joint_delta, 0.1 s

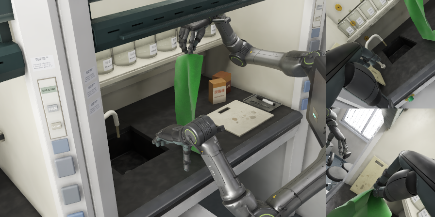R joints 56 60 105 93 -80 -1, 638 -300 539, 30 36 -88, 57 68 47, 0, tips 18 45 150, 24 60 149, 4 59 150, -15 58 145, -33 60 130. L joints 50 32 104 68 -96 -11, 686 203 344, 15 -20 -97, -55 80 -25, 114, tips 18 13 147, 25 -124 148, 5 -125 149, -15 -125 145, -33 -123 122. Torso joints 797. Camera 621 1296 1117, 8 -88 -47, -100 -7 -5

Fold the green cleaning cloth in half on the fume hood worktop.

Rt501520494i500494497m501496498l500501499 Li500500500
